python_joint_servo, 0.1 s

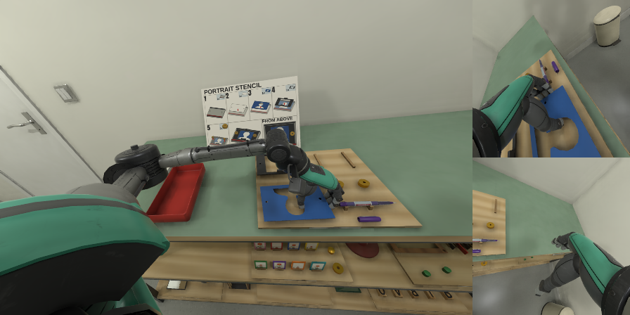R joints 94 52 -49 112 -114 101 -132, 532 -199 242, 0 0 -100, 100 0 0, 96, tips 15 -12 123, 21 106 124, 4 106 125, -13 107 122, -28 104 102. L joints 76 60 -69 120 75 -57 5, 486 110 24, 1 -1 -100, -61 79 -1, 61, tips 15 -7 124, 21 -83 126, 4 -84 125, -13 -82 122, -28 -93 107. Torso joints 172. Base. Head 41 26. Camera 166 60 410, 56 59 -58, 64 -76 -14
right.servo_j([1.646, 0.906, -0.862, 1.957, -1.982, 1.770, -2.301])
right.gripper.move(0.096)
right.move_thumb(0.015, -0.012, 0.123)
right.move_index(0.021, 0.106, 0.124)
right.move_middle(0.004, 0.106, 0.125)
right.move_ring(-0.013, 0.107, 0.122)
right.move_little(-0.028, 0.104, 0.102)
left.servo_j([1.331, 1.051, -1.198, 2.086, 1.314, -0.995, 0.081])
left.gripper.move(0.061)
left.move_thumb(0.015, -0.007, 0.124)
left.move_index(0.021, -0.083, 0.126)
left.move_middle(0.004, -0.084, 0.125)
left.move_ring(-0.013, -0.082, 0.122)
left.move_little(-0.028, -0.093, 0.107)
torso.move(0.172)
base.move(0.000, 0.000, 0.000)
head.move(0.715, 0.460)

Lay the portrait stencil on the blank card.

right.servo_j([1.647, 0.906, -0.862, 1.957, -1.982, 1.770, -2.301])
left.servo_j([1.332, 1.051, -1.197, 2.085, 1.318, -0.995, 0.078])
left.gripper.move(0.046)
left.move_thumb(0.015, -0.016, 0.124)
left.move_index(0.021, -0.079, 0.125)
left.move_middle(0.004, -0.081, 0.125)
left.move_ring(-0.013, -0.081, 0.122)
left.move_little(-0.028, -0.095, 0.107)
head.move(0.713, 0.460)
